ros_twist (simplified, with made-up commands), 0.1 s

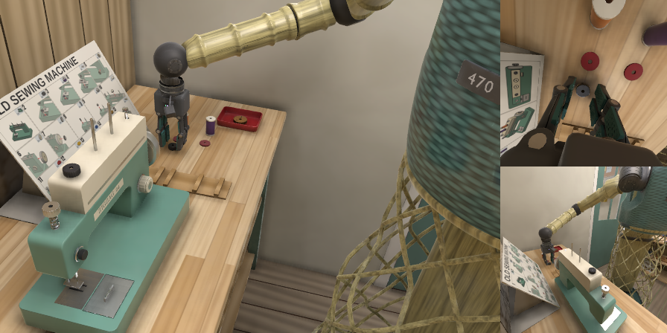R 306 -729 35, 0 0 -100, -77 64 0, 37. Base. Camera 634 264 694, -41 -70 -58, -89 45 9

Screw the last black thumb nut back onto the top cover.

twist: {linear: {x: 0.004, y: 0.007, z: -0.021}, angular: {x: 0.00, y: 0.00, z: 0.00}}
gripper: {position: 0.037}
cmd_vel: {linear: {x: 0.000, y: 0.000}, angular: {z: 0.00}}
